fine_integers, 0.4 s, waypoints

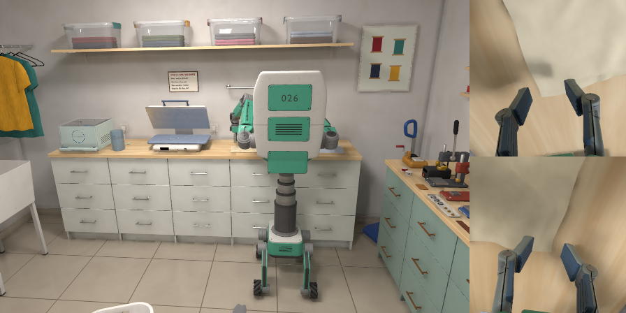R 575 51 73, 0 0 -100, 100 0 0, 40. L 579 413 58, 2 0 -100, -100 3 -2, 47. Base. Camera -2179 121 827, 94 10 -31, 10 -99 -2
57457,5073,7319,22216,22171,8,4005,57925,41296,5848,-21797,22415,-126,4660,0,0,0

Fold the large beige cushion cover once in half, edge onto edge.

57467,5098,7285,22212,22175,-7,4007,59845,39717,6935,-22143,22201,-85,4023,-9,-2,1
